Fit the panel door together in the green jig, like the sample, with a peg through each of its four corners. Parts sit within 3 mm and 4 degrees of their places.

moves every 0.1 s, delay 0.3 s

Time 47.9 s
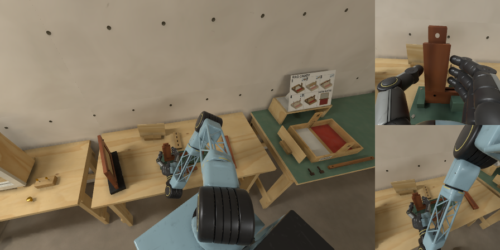C548 R463760420480500598598500520065t500452675i530540678m500540678r470540678e525668403

Rt500501500i500502500
Rt500502500
hold
hold
R501500499
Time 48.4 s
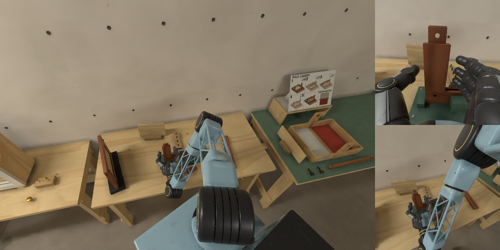C548 R463760420480500598598500520084t500445675i530552678m500552678r470552678e525668403

R501500498
hold
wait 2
R503498489494500501500
R506496479488501501500
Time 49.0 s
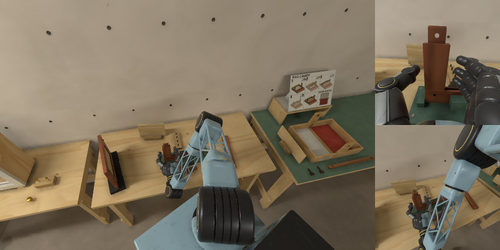C548 R464760420480500598598500520084t500445675i530552678m500552678r470552678e525668403

R509495479485502503500
R509497487485503506500
R509498491485504508500
R508497492485504508500
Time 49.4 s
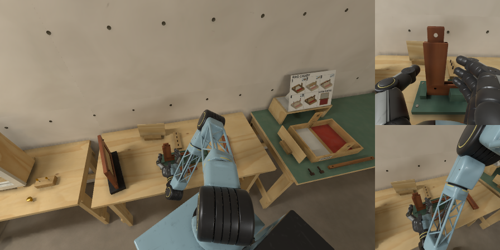C548 R465760414481511598598504519084t500445675i530552678m500552678r470552678e528666404

R508497492485504507500
R509498491485504507500
R509498491486503507500
R509497492486503507500
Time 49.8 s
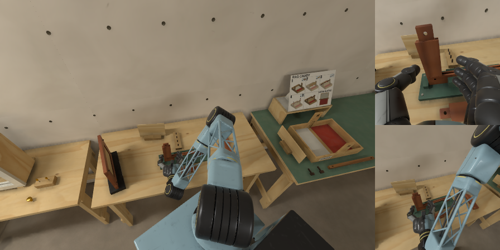C548 R469759410484530594598517511084t500445675i530552678m500552678r470552678e540661404

R509498491485503507500
R508498491486503507500
R505498495491502505500
hold
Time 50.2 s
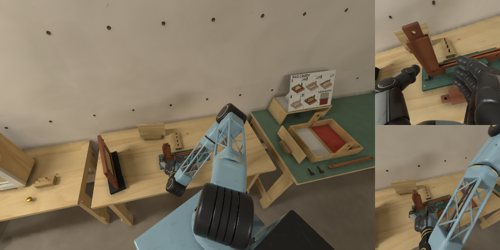C548 R472759406485547587596529501084t500445675i530552678m500552678r470552678e552655403

R500500500499500500500
hold
R501500500t500502500i500498500m500498500r500498500
R502501500498502501500t500506500i500495500m500495500r500495500
